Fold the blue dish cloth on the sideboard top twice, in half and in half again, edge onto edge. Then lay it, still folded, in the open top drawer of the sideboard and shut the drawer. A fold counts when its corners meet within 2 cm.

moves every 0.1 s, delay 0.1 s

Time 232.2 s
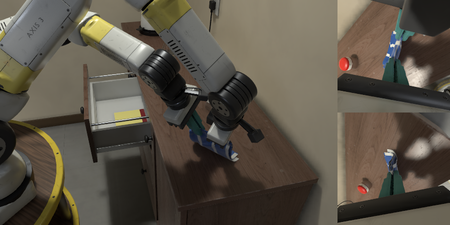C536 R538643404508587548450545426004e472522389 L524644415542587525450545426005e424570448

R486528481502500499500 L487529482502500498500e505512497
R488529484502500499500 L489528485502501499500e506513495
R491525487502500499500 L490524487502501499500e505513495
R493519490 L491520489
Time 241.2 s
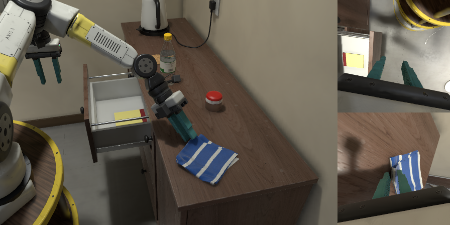C536 R521660429554577466566436461021e408562450 L397637480500600500401500484044e310562485

R503503497
R502501498
L500499499
hold
hold
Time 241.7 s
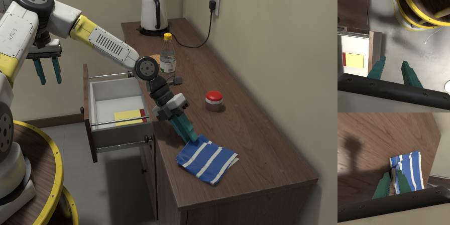C536 R522660429554577466566436461021e410562451 L397637480500600500401500484044e310562485

hold
hold
L501499498
L502499497
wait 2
L500500499
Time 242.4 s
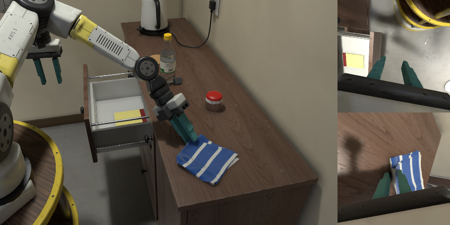C536 R522660429554577466566436461021e410562450 L398637480500600500401500484044e310562485

hold
R500500499500500499494
R501500500
R501500500500500500479
R500500498
hold
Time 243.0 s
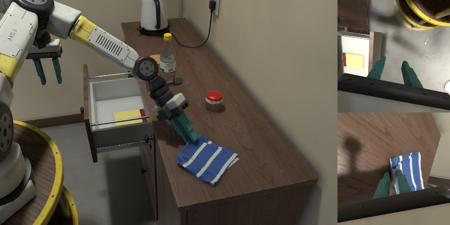C536 R522660429555576466566435461002e409562451 L398637480500600500401500484044e310562485

hold
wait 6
R501500498
hold
R501500498
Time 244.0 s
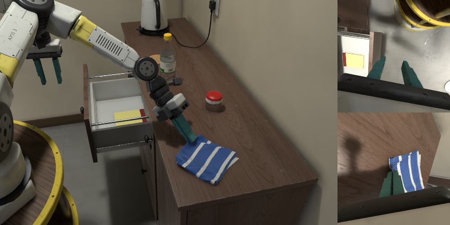C536 R522661429555576466566435461002e409562451 L398637480500600500401500484044e310562485

hold
hold
R500498498502500502500 L502499498
R501497498504501504500 L504499497500501500497
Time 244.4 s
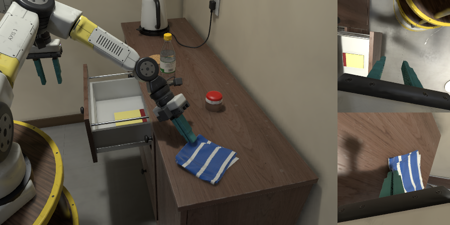C536 R522660428554577467566437460002e411561450 L398637480500600500401500484044e311562485

R501495497506502507500 L507499496
R501493496507502510500 L510499495500501500500
R502490495509504512500 L514499493501502500500
R503489494510506513500 L517499492501502500500e520503507
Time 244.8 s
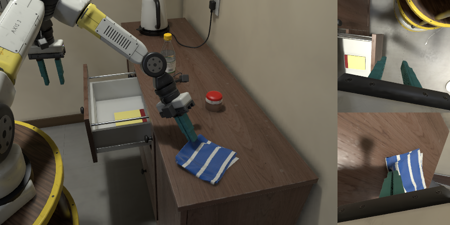C536 R522657427542587473572451451002e422547444 L402637478500600500401500487041e315562487

R504490492510507512500 L522500490501502500500
R505491491509509511500 L527500488501503500500
R506493489508512510500 L531499485501503500500
R507494488507514509500 L534499484501503500500e540502506
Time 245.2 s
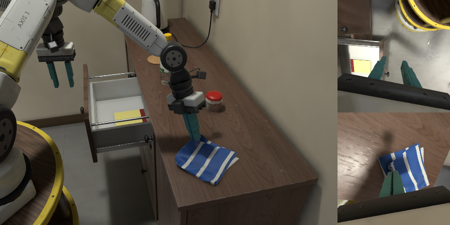C536 R525654424523596481571471436002e437538435 L414637473500600501400500491041e328561489

R506494487507515509500 L536499484501503500500e542503505
R506494486507515509500 L536500483501502500500e543502502
R507494486507515509500 L536500483502502500500e543501500
R507494487506515509500 L536500483502503500500e542502498
